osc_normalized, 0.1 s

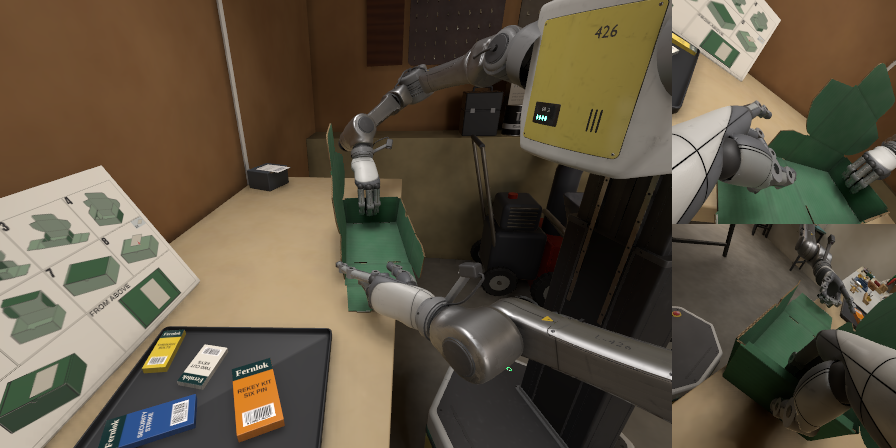R 405 -310 894, -1 -4 -100, 13 99 -4, 5, tips 17 43 132, 24 64 134, 7 63 134, -11 62 131. L 456 22 912, -31 -93 -19, -95 31 0, 37, tips 19 -52 134, 27 -148 109, 6 -62 114, -12 -46 102. Camera 636 527 1263, -14 -89 -43, -98 17 -4

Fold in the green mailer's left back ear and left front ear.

[0.000, 0.000, 0.000, 0.000, 0.000, 0.000, 1.00, 0.000, 0.000, 0.000, 0.000, 0.000, 0.000, 0.000, 0.000, 0.000, 0.000, 0.000, 0.000, 0.000, 0.000, 0.000, 0.000, 0.000, 0.000, -1.00, -0.006, 0.022, -0.023, 0.000, 0.000, 0.000, 0.001, -0.024, -0.016, 0.005, -0.127, -0.065]
